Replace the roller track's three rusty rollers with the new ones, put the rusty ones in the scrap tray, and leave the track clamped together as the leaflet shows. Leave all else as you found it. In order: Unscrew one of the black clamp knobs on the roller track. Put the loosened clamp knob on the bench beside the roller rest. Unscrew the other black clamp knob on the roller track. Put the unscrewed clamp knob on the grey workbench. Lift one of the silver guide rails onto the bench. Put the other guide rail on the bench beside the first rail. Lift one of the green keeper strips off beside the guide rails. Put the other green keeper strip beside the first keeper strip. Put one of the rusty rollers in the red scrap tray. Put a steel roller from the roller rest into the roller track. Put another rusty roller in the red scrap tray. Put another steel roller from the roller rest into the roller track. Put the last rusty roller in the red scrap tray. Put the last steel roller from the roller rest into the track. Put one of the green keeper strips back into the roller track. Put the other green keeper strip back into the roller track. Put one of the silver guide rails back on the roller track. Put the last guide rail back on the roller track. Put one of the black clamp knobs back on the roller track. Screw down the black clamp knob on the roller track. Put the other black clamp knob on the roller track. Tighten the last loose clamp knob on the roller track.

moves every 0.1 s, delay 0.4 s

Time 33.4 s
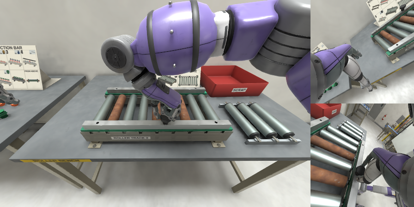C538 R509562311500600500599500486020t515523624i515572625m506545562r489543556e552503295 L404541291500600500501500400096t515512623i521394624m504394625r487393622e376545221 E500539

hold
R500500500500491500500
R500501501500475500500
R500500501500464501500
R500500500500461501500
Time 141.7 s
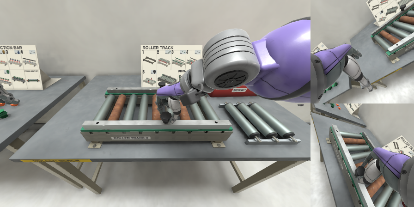C539 R508561311500600501437499577022t514521624i515570625m506545563r490543556e599514278 L403541290500600500500500400096t515512623i521394624m504394625r487393622e375545221 E500539

R500499500
R500499500
R500499500
R500499500
R500499500
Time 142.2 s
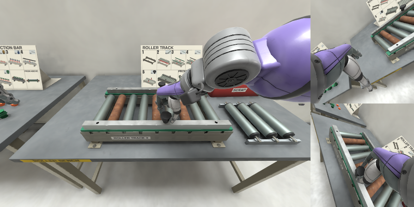C539 R508561311500600501437499577022t515521624i515570625m506545563r490543556e599514278 L403541290500600500500500400096t515512623i521394624m504394625r487393622e375545221 E500539

R500499500
R500499500
R500499500
hold
hold
